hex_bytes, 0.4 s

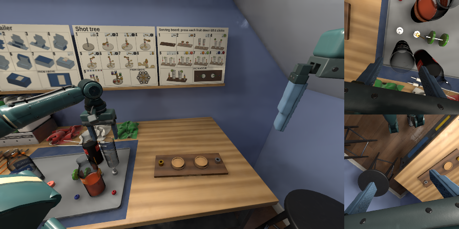R 225 105 143, 0 100 0, -90 0 44, 110. L -281 341 427, 0 100 0, -99 0 -13, 74. Base. Head 26 29. Camera 511, 0 48 88, 100 0 0

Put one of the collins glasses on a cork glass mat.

80080080080080080000080280582980780380753A800800800800800
